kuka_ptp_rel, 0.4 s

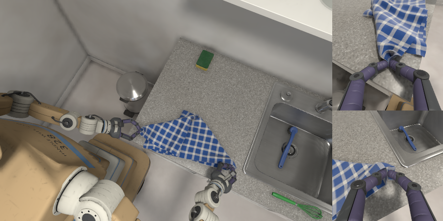R joints -58 62 20 104 0 -24 169, 300 -632 982, 67 -32 -67, -42 -91 1, 0, tips 0 -9 148, 0 7 148. L joints 26 -2 -89 74 6 -30 123, 287 -187 922, 39 -73 -57, -88 -47 0, 1, tips 0 10 143, 0 -7 143. Torso joints 679. Camera 141 -389 1956, 27 12 -96, 43 -90 1

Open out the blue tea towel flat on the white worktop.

R: PTP_REL {A1 -0.06, A2 -0.03, A3 0.05, A4 0.11, A5 0.03, A6 -0.08, A7 -0.04}
L: PTP_REL {A1 0.05, A2 0.26, A3 0.17, A4 0.86, A5 -0.14, A6 -0.58, A7 -0.06}
L: GRIP(0.0)
L: SET_thumb({thumb_x 0.0, thumb_y -22.4, thumb_z -14.1})
L: SET_index({index_x 0.0, index_y 28.8, index_z -20.7})
